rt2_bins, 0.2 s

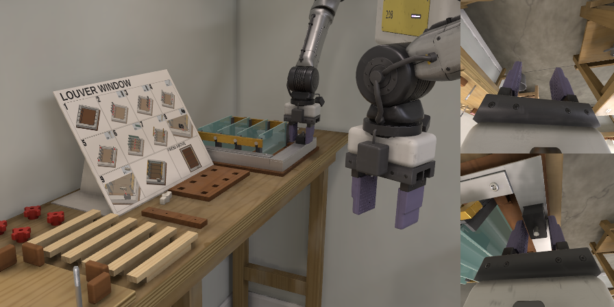R 163 -478 58, 0 0 -100, -83 55 0, 38. L 266 400 195, 0 1 -100, -57 82 1, 52. Base. Camera 527 1003 453, -10 -95 -28, -99 10 0

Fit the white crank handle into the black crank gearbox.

0 128 128 128 128 128 128 152 128 128 128 128 128 128 114 128 128 128
